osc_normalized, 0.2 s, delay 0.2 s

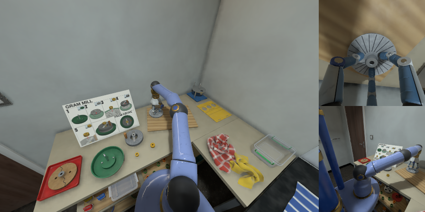R 666 -181 40, 0 0 -100, 35 94 0, 43, tips 0 -30 147, 26 15 147, -26 15 147. Base. Camera 16 113 683, 69 -35 -64, -45 -89 0

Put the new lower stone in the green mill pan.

[0.000, 0.000, 0.000, 0.000, 0.000, 0.000, 0.50, 0.000, 0.039, 0.000, -0.034, -0.014, 0.000, 0.026, -0.015, 0.001, 0.000, 0.000, 0.000]
